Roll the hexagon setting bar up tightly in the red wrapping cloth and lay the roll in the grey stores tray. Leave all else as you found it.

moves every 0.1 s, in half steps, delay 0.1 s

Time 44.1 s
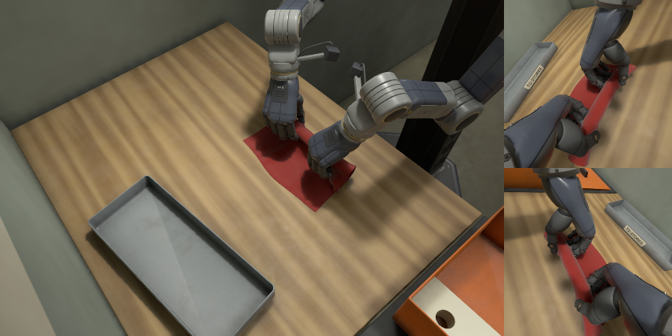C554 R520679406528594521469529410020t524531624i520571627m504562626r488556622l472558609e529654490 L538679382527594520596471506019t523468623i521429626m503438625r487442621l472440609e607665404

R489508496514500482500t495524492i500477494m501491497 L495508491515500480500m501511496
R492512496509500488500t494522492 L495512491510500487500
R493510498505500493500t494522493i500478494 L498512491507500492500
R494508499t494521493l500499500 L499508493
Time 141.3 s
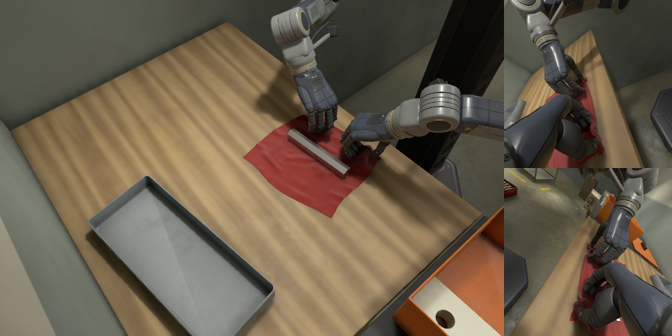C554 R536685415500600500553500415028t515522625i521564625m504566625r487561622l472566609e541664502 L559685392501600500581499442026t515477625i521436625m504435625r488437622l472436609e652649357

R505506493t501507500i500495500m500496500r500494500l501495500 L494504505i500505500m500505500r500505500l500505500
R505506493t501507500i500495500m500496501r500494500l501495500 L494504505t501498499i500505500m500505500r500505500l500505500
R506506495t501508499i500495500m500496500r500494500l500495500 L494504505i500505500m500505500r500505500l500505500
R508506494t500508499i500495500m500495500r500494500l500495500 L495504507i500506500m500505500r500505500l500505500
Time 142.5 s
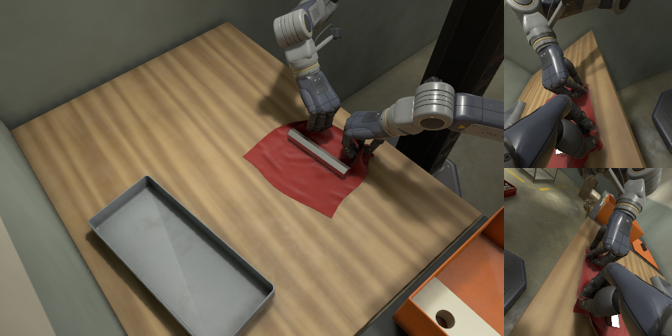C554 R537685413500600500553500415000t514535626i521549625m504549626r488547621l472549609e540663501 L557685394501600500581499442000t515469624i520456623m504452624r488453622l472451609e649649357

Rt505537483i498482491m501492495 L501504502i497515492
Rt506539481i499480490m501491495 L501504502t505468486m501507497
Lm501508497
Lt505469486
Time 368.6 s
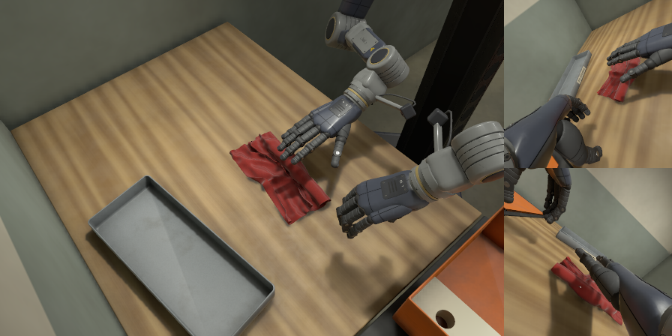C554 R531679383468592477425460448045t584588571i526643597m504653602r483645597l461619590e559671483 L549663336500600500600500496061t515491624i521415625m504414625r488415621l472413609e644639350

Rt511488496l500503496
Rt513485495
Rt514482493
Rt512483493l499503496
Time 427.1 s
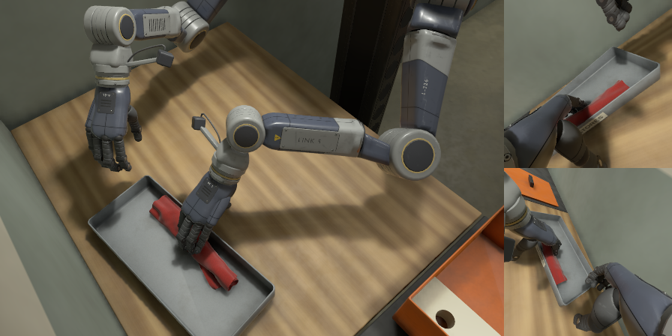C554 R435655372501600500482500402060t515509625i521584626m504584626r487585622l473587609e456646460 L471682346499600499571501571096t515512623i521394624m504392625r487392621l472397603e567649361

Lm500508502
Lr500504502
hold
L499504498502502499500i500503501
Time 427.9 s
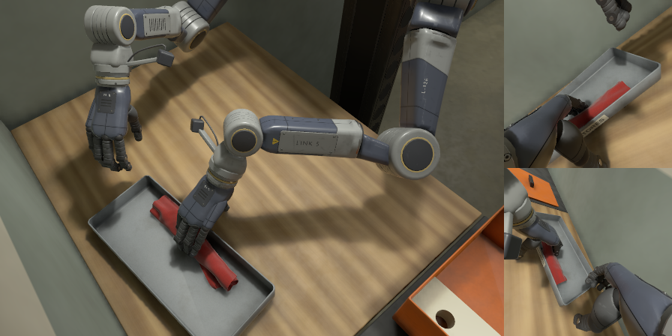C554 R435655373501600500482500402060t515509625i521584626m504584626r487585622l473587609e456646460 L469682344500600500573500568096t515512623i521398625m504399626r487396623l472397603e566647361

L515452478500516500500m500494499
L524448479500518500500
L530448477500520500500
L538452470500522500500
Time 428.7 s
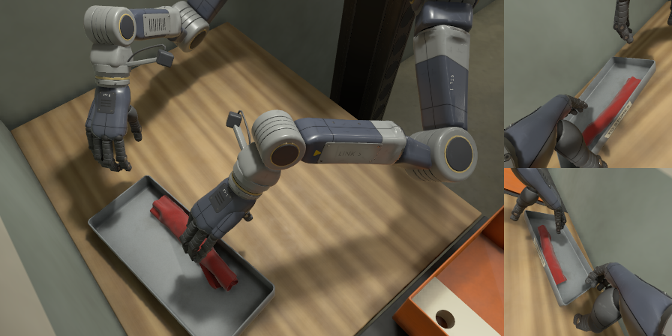C554 R435655372501600500482500402060t515509625i521584626m504584626r487585622l473587609e456646460 L482664331500600500591500542096t515512623i521394624m504394626r487394622l472397603e578639353

L534480478502516499500
L520488490500508500500
hold
hold
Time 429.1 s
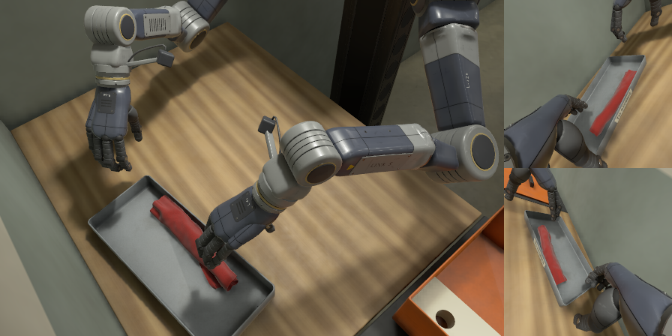C554 R435655372501600500482500402060t515509625i521584626m504584626r487585622l473587609e456646460 L490659325500600500595500530096t515512623i521394624m504394626r487394622l472397603e584637351

hold
hold
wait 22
L513486513
L527470525
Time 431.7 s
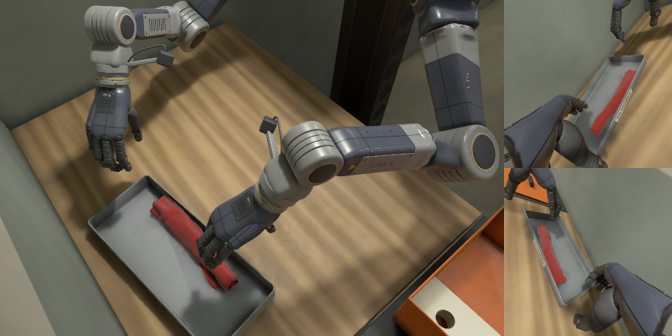C554 R435655372501600500482500402060t515509625i521584626m504584626r487585622l473587609e456646460 L490659325500600500595500530096t515512623i521394624m504394626r487394622l472397603e584637351

L536460533
L540456537e525490496
L533462532502500499500
L523474523
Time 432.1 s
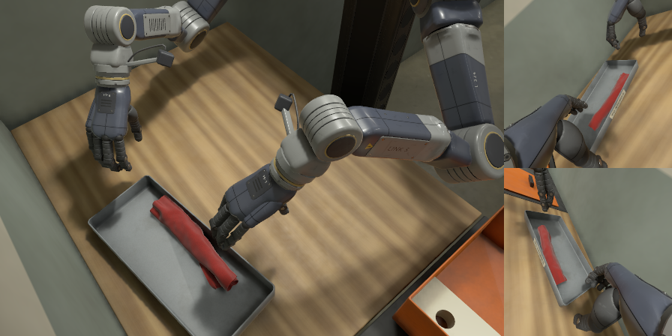C554 R435655372501600500482500402060t515509625i521584626m504584626r487585622l473587609e456646460 L497651332499600499595501530096t515512623i521394624m504394626r487394622l472397603e589637351

L513486513
hold
hold
hold
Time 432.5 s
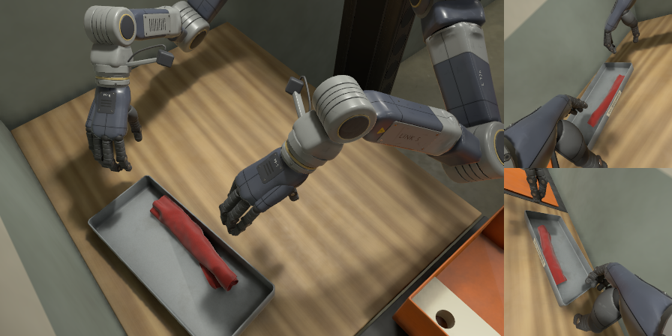C554 R435655372501600500482500402060t515509625i521584626m504584626r487585622l473587609e456646460 L500648334500600500595500530096t515512623i521394624m504394626r487394622l472397603e591636351

hold
hold
hold
hold
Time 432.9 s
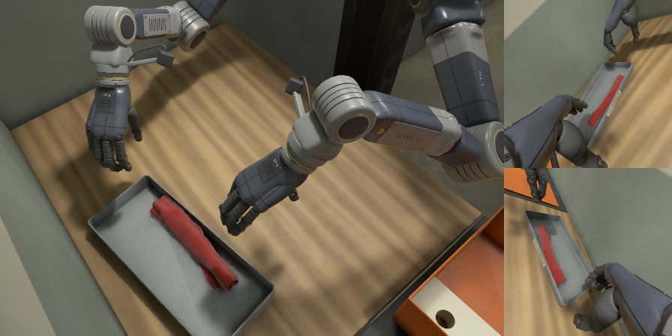C554 R435655372501600500482500402060t515509625i521584626m504584626r487585622l473587609e456646460 L500648334500600500595500530096t515512623i521394624m504394626r487394622l472397603e591636351

hold
hold
hold
hold
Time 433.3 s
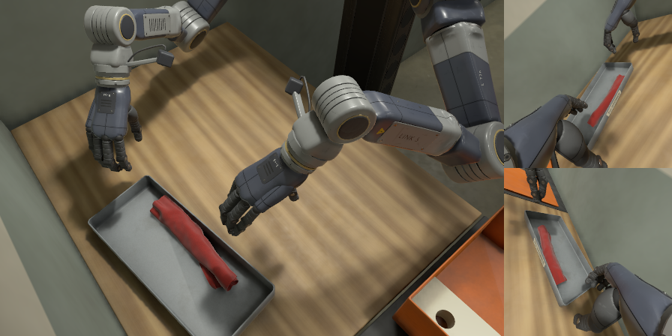C554 R435655372501600500482500402060t515509625i521584626m504584626r487585622l473587609e456646460 L500648334500600500595500530096t515512623i521394624m504394626r487394622l472397603e591636351

done
